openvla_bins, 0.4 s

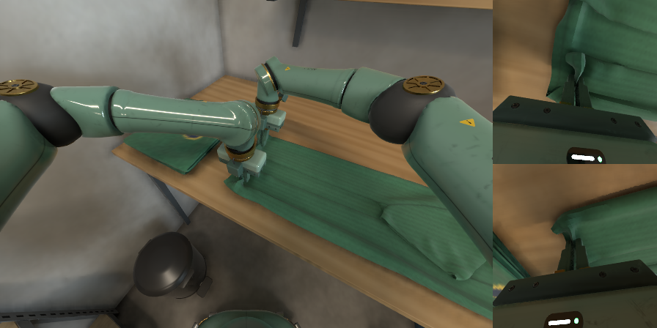R 53 -77 574, -5 69 72, 88 37 -30, 6. L -5 37 487, 6 56 83, 88 36 -30, 5. Base. Head 0 50. Camera 414, 0 -64 -77

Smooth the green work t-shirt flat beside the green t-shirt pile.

129 126 124 130 129 127 12 129 126 124 131 130 127 13 128 128 128 128 128
